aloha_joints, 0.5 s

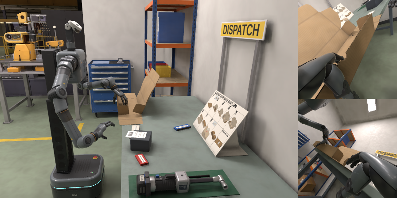R joints -9 63 -47 56 14 88 29, 347 -434 829, 50 65 -57, 35 45 82, 83, tips 16 -3 124, 28 96 125, 6 96 124, -17 96 121. L joints -7 19 -41 124 2 -69 15, 416 40 868, 0 -3 -100, -86 51 -1, 96, tips 18 8 122, 29 -106 123, 6 -107 124, -18 -107 121. Torso joints 726. Base. Camera 498 -1813 1522, 10 94 -31, 100 -10 1
[-0.129, 0.339, -0.724, 2.166, 0.032, -1.198, 0.267, 1.00, 0.018, 0.008, 0.122, 0.029, -0.106, 0.123, 0.006, -0.107, 0.124, -0.018, -0.107, 0.121, -0.160, 1.100, -0.816, 0.980, 0.237, 1.536, 0.515, 0.86, 0.016, -0.003, 0.124, 0.028, 0.096, 0.125, 0.006, 0.096, 0.124, -0.017, 0.096, 0.121, 0.726, 0.000, 0.000, 0.000]

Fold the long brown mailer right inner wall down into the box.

[-0.114, 0.333, -0.720, 2.136, 0.066, -1.246, 0.267, 0.87, 0.017, 0.008, 0.122, 0.029, -0.106, 0.123, 0.006, -0.087, 0.127, -0.018, -0.107, 0.121, -0.033, 0.926, -0.862, 0.841, 0.223, 1.490, 0.497, 0.86, 0.017, -0.004, 0.124, 0.028, 0.096, 0.125, 0.006, 0.097, 0.124, -0.017, 0.097, 0.121, 0.725, 0.000, 0.000, 0.001]
